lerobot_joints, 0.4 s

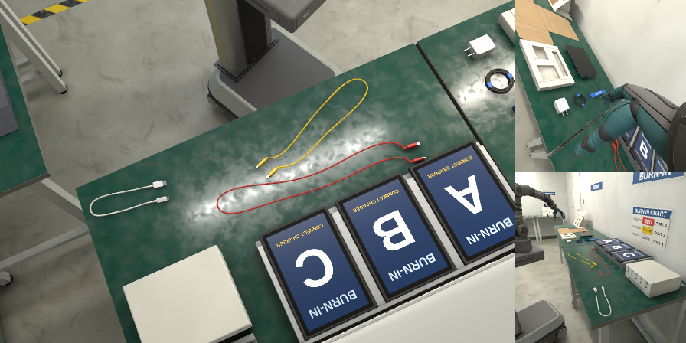R joints -25 1 1 104 -22 43 37, 478 163 1064, 0 0 -100, 100 0 0, 81, tips 13 -10 103, 18 89 104, 3 89 105. Torso joints 515. Base. Camera 744 -742 2081, -27 20 -94, 74 67 -7
{"j1.pos": -24.9, "j2.pos": 1.0, "j3.pos": 0.5, "j4.pos": 103.7, "j5.pos": -22.3, "j6.pos": 43.2, "j7.pos": 37.4, "grip.pos": 100, "thumb_x.pos": 12.6, "thumb_y.pos": -10.2, "thumb_z.pos": 103.3, "index_x.pos": 17.8, "index_y.pos": 89.0, "index_z.pos": 104.3, "middle_x.pos": 3.4, "middle_y.pos": 89.4, "middle_z.pos": 105.3, "t1.pos": 514.7, "forward.pos": 0.0, "left.pos": 0.0, "turn_left.pos": 0.0}

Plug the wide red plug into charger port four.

{"j1.pos": -24.9, "j2.pos": 1.0, "j3.pos": 0.5, "j4.pos": 103.7, "j5.pos": -22.2, "j6.pos": 43.2, "j7.pos": 37.3, "grip.pos": 100, "thumb_x.pos": 12.6, "thumb_y.pos": -10.2, "thumb_z.pos": 103.3, "index_x.pos": 17.8, "index_y.pos": 89.0, "index_z.pos": 104.3, "middle_x.pos": 3.4, "middle_y.pos": 89.4, "middle_z.pos": 105.3, "t1.pos": 514.7, "forward.pos": 39.7, "left.pos": -11.5, "turn_left.pos": -9.1}
